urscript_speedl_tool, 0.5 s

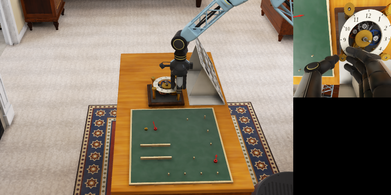R 158 1096 1515, 0 100 -1, 3 1 100, 20, tips 0 -21 175, 30 19 177, 0 22 178, -30 17 177. Camera 1205, -1 61 79, 100 1 0

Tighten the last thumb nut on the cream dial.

speedl(in_tool([-0.002, 0.001, 0.000, -0.01, 0.00, 1.94]), a=5)
rq_move(246)
set_thumb([0.000, 0.000, 0.000])
set_index([0.000, 0.000, 0.000])
set_middle([0.000, 0.000, 0.000])
set_ring([0.000, -0.002, 0.000])
